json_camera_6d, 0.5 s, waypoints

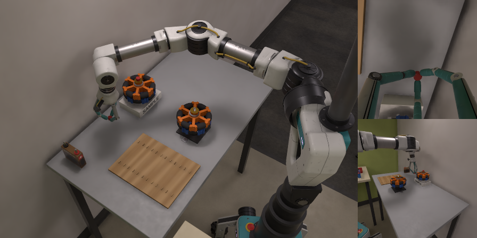R -289 -7 1413, -12 53 84, -62 -70 36, 14, tips 0 -12 199, 12 6 199, -13 8 199. Base. Camera 1931, 0 -65 -76
{"arm": {"position": [-0.289, -0.007, 1.413], "rotation": [-0.779, 0.471, -0.414, -0.615, -0.702, 0.358], "gripper": 0.014, "thumb": [0.000, -0.012, 0.199], "index": [0.012, 0.006, 0.199], "middle": [-0.013, 0.008, 0.199]}, "base": [0.000, 0.000, 0.000]}

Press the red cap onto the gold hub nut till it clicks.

{"arm": {"position": [-0.125, -0.035, 1.367], "rotation": [-0.999, -0.037, 0.022, 0.043, -0.863, 0.504], "gripper": 0.000, "thumb": [0.000, -0.004, 0.196], "index": [0.000, 0.001, 0.195], "middle": [-0.001, 0.001, 0.195]}, "base": [0.000, 0.000, 0.000]}
